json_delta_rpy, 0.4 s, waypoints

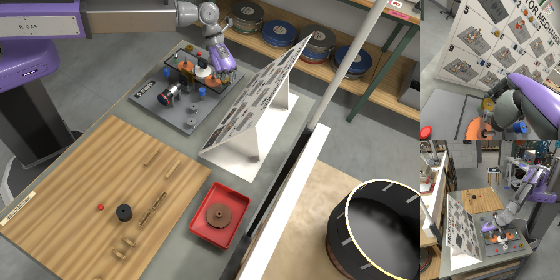R 460 663 61, -1 1 -100, 100 -3 -1, 21, tips 12 30 121, 24 66 123, 6 67 123, -8 28 67, -17 30 58. Base. Camera 1033 111 842, -42 37 -83, 59 80 6

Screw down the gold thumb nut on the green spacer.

{"arm": {"position": {"x": -0.4, "y": -2.3, "z": 0.9}, "rotation": {"roll": -0.8, "pitch": -0.4, "yaw": -39.5}, "grip": 0.23, "thumb": {"thumb_x": 0.9, "thumb_y": 0.0, "thumb_z": 0.0}, "index": {"index_x": 0.5, "index_y": 0.0, "index_z": 0.0}, "middle": {"middle_x": -0.6, "middle_y": 1.9, "middle_z": -0.4}, "ring": {"ring_x": 0.0, "ring_y": 0.2, "ring_z": 0.9}, "little": {"little_x": -0.1, "little_y": -0.5, "little_z": 0.0}}, "base": {"forward": -0.1, "left": 0.0, "turn_left": 0.0}}
